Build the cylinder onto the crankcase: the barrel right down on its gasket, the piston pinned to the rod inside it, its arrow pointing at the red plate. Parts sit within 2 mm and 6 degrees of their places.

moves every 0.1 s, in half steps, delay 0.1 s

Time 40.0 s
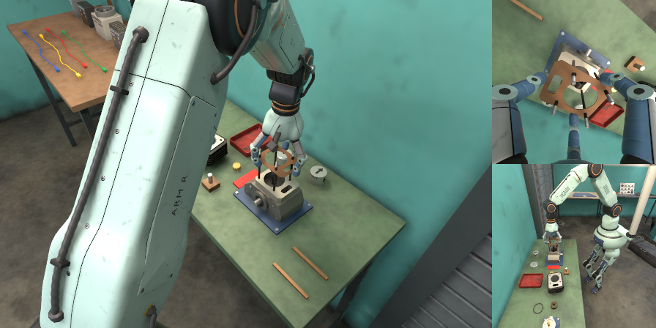C544 R518640392500600501436499577090t500445647i545526646m455526647e487526328

R500548500
R500546500
R500544500i495500500
R500534500
R498520501i497500500m503499500
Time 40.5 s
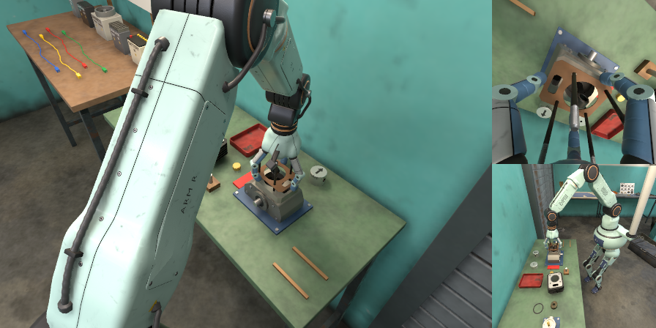C544 R518652392500600501436499577090t500445647i545526646m455526647e490532334

R498510501t500501500i499500500m501500500
Rt500499500i501500500m499501500
Rt500496500i503501500m497502500
Rt500494500i504503500m495503500
Rt500494500i508505500m493504500
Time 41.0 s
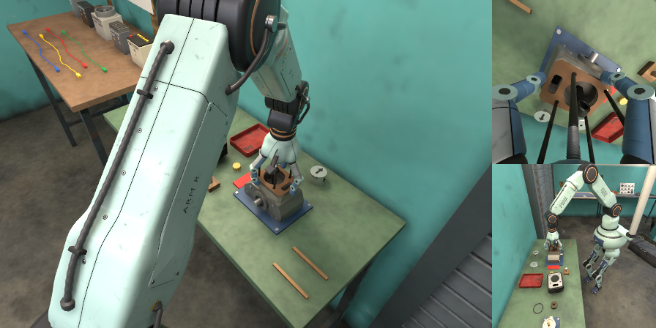C544 R518655392500600501436499577093t500444647i547526647m453527647e490534335

Ri506504500
hold
Ri501501500
hold
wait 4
R500478500
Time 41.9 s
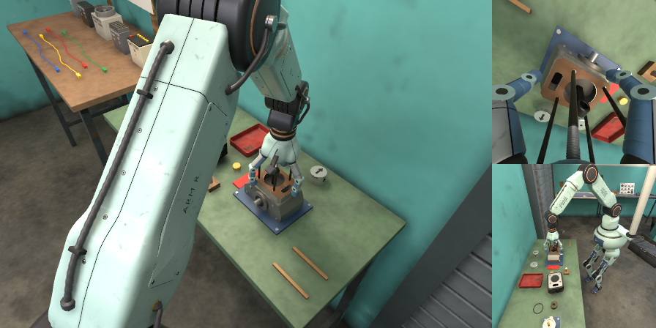C544 R518655392500600501436499577108t500438647i554531647m447530647e490534335

R498450499
R498428499
R499418498
R499416498
R499420498498502501500
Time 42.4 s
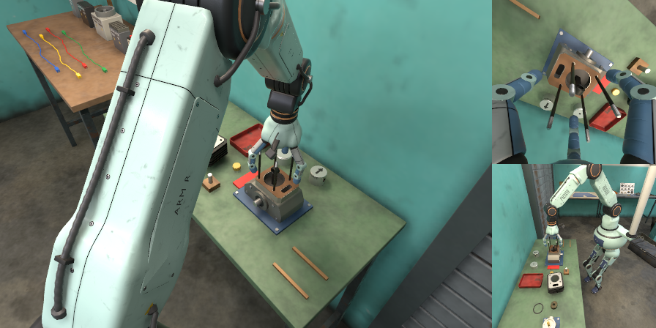C544 R518641392500600501436499577108t500438647i554531647m447530647e487527329

R504434501501518502500
R510454508503536503500t500507500i495497500m505497500
R525472514502548501500t500513500i490494500m510494500
R537484523504556499500i490494500m510494500
R550498530506560498500i490494500m510494500
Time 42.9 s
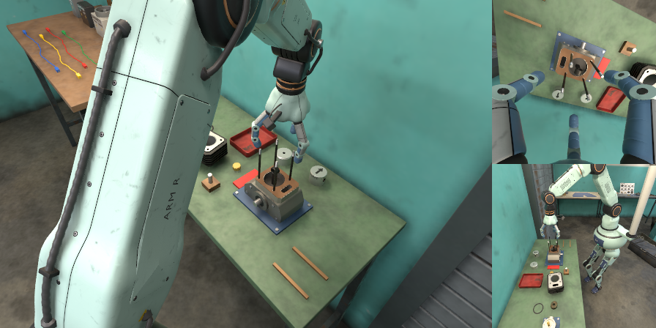C544 R520625394499600503455497589096t500445647i549528647m451528647e486522323

R556514537504562499500t500503500i490495500m509495500
R563536541504566501500t500503500i495498500m504498500
R565554542504566501500t500504500i496498500m504498500
R565568542502566499500t500505500m502499500
R561580541502566499500t500501500i500499500m501500500
